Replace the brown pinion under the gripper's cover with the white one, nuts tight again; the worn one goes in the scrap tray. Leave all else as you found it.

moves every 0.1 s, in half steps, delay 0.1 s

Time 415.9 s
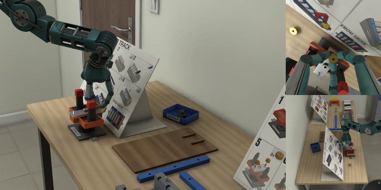C522 R465635563500600500556500417021t500481652i516509653m484509653e413558563

R500500498500568500500t500509496i489494494
R500500498500602498500
R500500498498614498500t500510496i488493494m514492493
R500500498500616498500t500511495i487492493m515491491
R500500498500618500500t500512494i485491491m517490490
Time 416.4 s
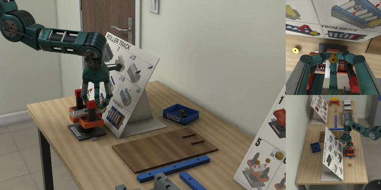C522 R465635563500600499499499400020t500482652i516509652m484509653e402568563

R500498500500594498500
R500498500500548498500i485492492
R500498500500514498500t500512495
hold
hold
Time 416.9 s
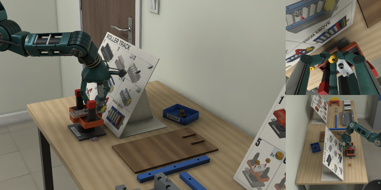C522 R465635563500600500440500420019t500482652i516509652m485509652e391576567

Rt500506498i492496497m509495496
R500500500498498500500t500500499i499500500m501500500
R500500500500496500500t500499500i501500500m499500500
R500500500500490500500t500499499i501501499m499501499
R500500498500454500500t500498499i501501499m499501499
R500500498500414500500t500497500i502501500m498501500
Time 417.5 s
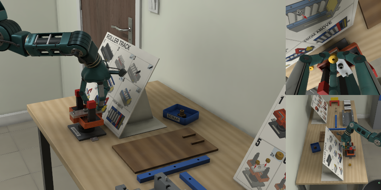C522 R465635563500600500445500417024t500480652i517510652m483510652e391575566

R500500498500390500500t500497500i503502500m497502500
R500500500500386502500i502501500m498501500
R500500502500384502500i502501500m498501500
R500498502502394502500
R499498504502430500500t500499501
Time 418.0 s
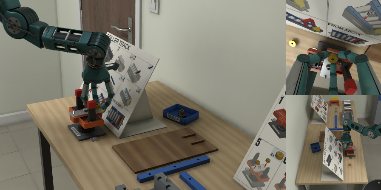C522 R465635562500600499537499407030t500476652i520512652m480512652e407564563

R500498502502472500500
hold
hold
hold
hold
